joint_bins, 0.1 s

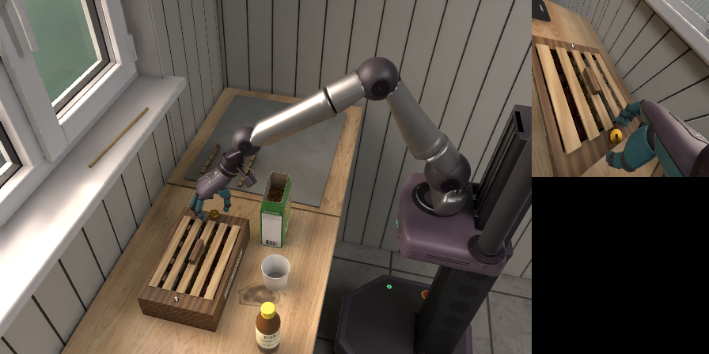R joints -8 40 9 80 14 27 -33, 657 204 109, -1 -2 -100, 82 58 -2, 53, tips 15 13 125, 24 80 126, 7 81 126, -10 41 66, -22 39 59. Torso joints 680. Base. Camera 283 984 1052, 20 -70 -69, -96 -27 -1

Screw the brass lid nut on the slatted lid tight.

135 141 141 109 124 157 92 140 128 128 128 128 128 128 128 128 128 128 128 128 128 128 128 128 128 128 128
